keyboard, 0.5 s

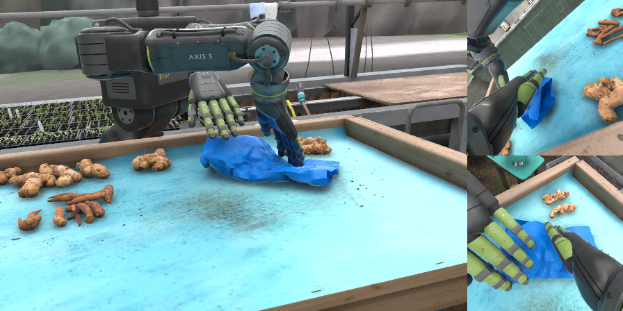R 19 243 737, -51 86 0, 68 40 61, 29, tips 56 104 74, 27 141 99, 5 154 101, -16 143 99, -40 123 85. L -67 223 828, 2 100 -6, -31 6 95, 31, tips 54 -102 79, 26 -142 99, 4 -154 102, -17 -143 100, -39 -123 85. Camera 1181, -1 31 95, 100 5 0

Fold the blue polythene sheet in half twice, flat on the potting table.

R> x1 L> d18 f41 s2 k1 l1 x1
